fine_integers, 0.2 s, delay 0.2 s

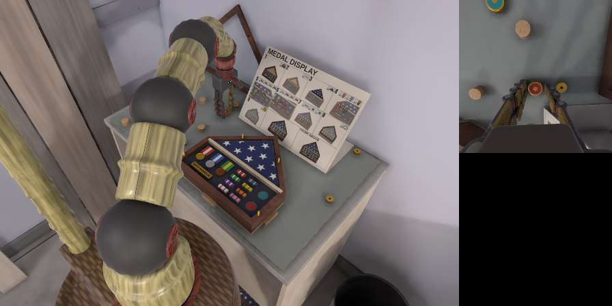R 709 406 36, 0 0 -100, 100 -8 0, 43. Base. Camera -61 -282 909, 51 44 -74, 65 -76 0
70870,40609,3608,23055,21308,48,4317,0,0,0

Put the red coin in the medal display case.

70883,40617,3641,23056,21308,48,2616,-8,-13,-2
